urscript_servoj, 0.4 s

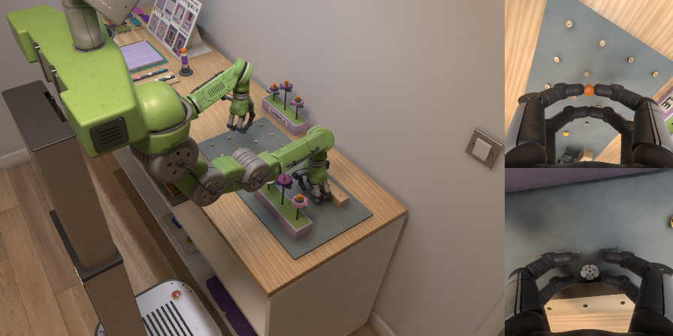R joints -7 28 27 31 147 104 71, 620 -136 20, 0 0 -100, 12 99 0, 36, tips 19 -26 131, 18 26 131, -18 26 131, -18 -26 131. L joints 2 3 54 49 130 134 -28, 556 214 111, 0 0 -100, 91 40 0, 10, tips 19 13 130, 18 -13 130, -18 -6 130, -18 6 130. Torso joints 778. Base. Camera -178 -898 1180, 42 59 -69, 82 -57 0
servoj([-0.1142, 0.4930, 0.4694, 0.5439, 2.5707, 1.8167, 1.2373]) # right
rq_move(182) # right
set_thumb([0.019, -0.026, 0.131]) # right
set_index([0.018, 0.026, 0.131]) # right
set_middle([-0.018, 0.026, 0.131]) # right
set_ring([-0.018, -0.026, 0.131]) # right
servoj([0.0318, 0.0528, 0.9406, 0.8586, 2.2691, 2.3408, -0.4852]) # left
rq_move(235) # left
set_thumb([0.019, 0.013, 0.130]) # left
set_index([0.018, -0.013, 0.130]) # left
set_middle([-0.018, -0.006, 0.130]) # left
set_ring([-0.018, 0.006, 0.130]) # left
set_torso([0.778])
set_base([0.000, 0.000, 0.0000])

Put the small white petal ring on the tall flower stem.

servoj([-0.1138, 0.5139, 0.4327, 0.5332, 2.5889, 1.7788, 1.2548]) # right
rq_move(183) # right
rq_move(255) # left
set_thumb([0.019, 0.009, 0.129]) # left
set_index([0.018, -0.008, 0.128]) # left
set_middle([-0.018, -0.001, 0.127]) # left
set_ring([-0.018, 0.001, 0.128]) # left
set_base([0.000, 0.000, -0.0002])
